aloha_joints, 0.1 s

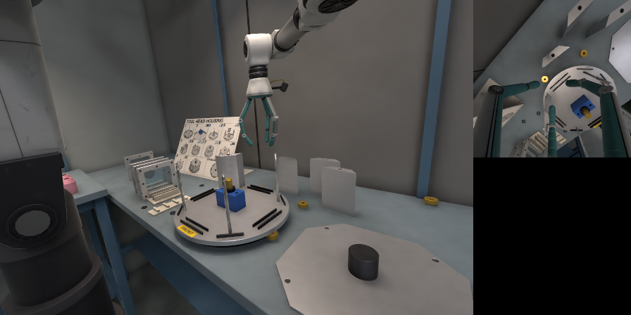R joints 91 16 -95 69 -88 86 37, 586 29 191, -2 0 -100, -96 -28 2, 65, tips 0 -36 199, 35 20 199, -34 20 200. Torso joints 422. Base. Camera 19 -424 328, 67 70 -25, 70 -71 -10
[1.584, 0.272, -1.656, 1.206, -1.528, 1.501, 0.647, 0.37, 0.000, -0.036, 0.199, 0.035, 0.020, 0.199, -0.034, 0.020, 0.200, 0.422, 0.000, 0.000, 0.000]

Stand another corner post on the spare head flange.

[1.539, 0.310, -1.672, 1.087, -1.551, 1.451, 0.846, 0.34, 0.000, -0.036, 0.200, 0.032, 0.018, 0.200, -0.032, 0.018, 0.200, 0.422, 0.000, 0.000, 0.000]
